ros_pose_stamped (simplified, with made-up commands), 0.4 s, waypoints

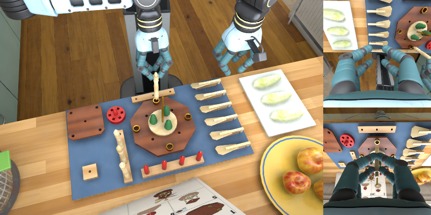R 437 8 183, 25 3 -97, -17 98 -1, 0, tips 19 -6 130, 19 5 131, -19 12 131, -19 -13 131. L 471 212 230, 0 0 -100, 18 -98 0, 20, tips 19 18 131, 19 -18 131, -19 -17 131, -19 18 131. Base. Camera 886 -4 738, -51 4 -86, 8 100 0
right_pose: {position: {x: 0.4373, y: 0.0085, z: 0.1831}, orientation: {x: -0.087, y: 0.988, z: 0.005, w: 0.125}}
right_gripper: {position: 0.0000}
right_thumb: {thumb_x: 0.0188, thumb_y: -0.0065, thumb_z: 0.1304}
right_index: {index_x: 0.0186, index_y: 0.0050, index_z: 0.1306}
right_middle: {middle_x: -0.0186, middle_y: 0.0117, middle_z: 0.1309}
right_ring: {ring_x: -0.0186, ring_y: -0.0133, ring_z: 0.1307}
left_pose: {position: {x: 0.4705, y: 0.2120, z: 0.2295}, orientation: {x: 0.996, y: 0.089, z: 0.001, w: 0.002}}
left_gripper: {position: 0.0197}
left_thumb: {thumb_x: 0.0186, thumb_y: 0.0180, thumb_z: 0.1310}
left_index: {index_x: 0.0186, index_y: -0.0179, index_z: 0.1309}
left_middle: {middle_x: -0.0186, middle_y: -0.0175, middle_z: 0.1309}
left_ring: {ring_x: -0.0186, ring_y: 0.0180, ring_z: 0.1309}
base: {forward: 0.0000, left: 0.0000, turn_left: 0.000}

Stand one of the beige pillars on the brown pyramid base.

right_pose: {position: {x: 0.4518, y: 0.0480, z: 0.1749}, orientation: {x: -0.087, y: 0.988, z: 0.008, w: 0.126}}
right_gripper: {position: 0.0003}
right_thumb: {thumb_x: 0.0189, thumb_y: 0.0003, thumb_z: 0.1275}
right_index: {index_x: 0.0186, index_y: -0.0063, index_z: 0.1251}
right_middle: {middle_x: -0.0186, middle_y: -0.0006, middle_z: 0.1260}
right_ring: {ring_x: -0.0186, ring_y: -0.0012, ring_z: 0.1261}
left_pose: {position: {x: 0.4704, y: 0.2120, z: 0.2296}, orientation: {x: 0.996, y: 0.089, z: 0.001, w: 0.002}}
left_gripper: {position: 0.0203}
left_thumb: {thumb_x: 0.0186, thumb_y: 0.0184, thumb_z: 0.1311}
left_index: {index_x: 0.0186, index_y: -0.0182, index_z: 0.1310}
left_middle: {middle_x: -0.0186, middle_y: -0.0178, middle_z: 0.1310}
left_ring: {ring_x: -0.0186, ring_y: 0.0184, ring_z: 0.1310}
